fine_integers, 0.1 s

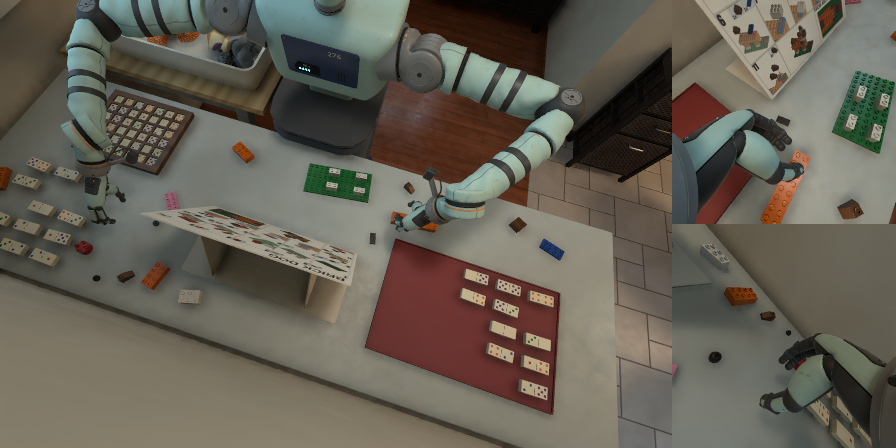R 586 -396 803, -1 1 -100, 100 5 -1, 48, tips 13 9 104, 18 69 105, 4 69 105. L 368 306 843, -60 -20 -77, -77 40 50, 28, tips 13 -19 104, 18 -59 105, 4 -60 105. Base. Camera 777 199 1597, -39 -6 -92, -30 95 6
58601,-39598,80286,-21606,-22603,46,4755,1264,915,10434,1773,6920,10549,354,6939,10513,36849,30636,84253,14209,-20231,-2544,2823,1253,-1872,10429,1779,-5938,10520,360,-5971,10496,0,0,0

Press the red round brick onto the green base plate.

62926,-41585,79628,-23107,-21188,62,4791,1268,893,10433,1769,6886,10542,356,6955,10515,36860,30641,84228,14199,-20219,-2549,2839,1263,-1854,10431,1778,-5880,10520,365,-5913,10490,1,-2,0
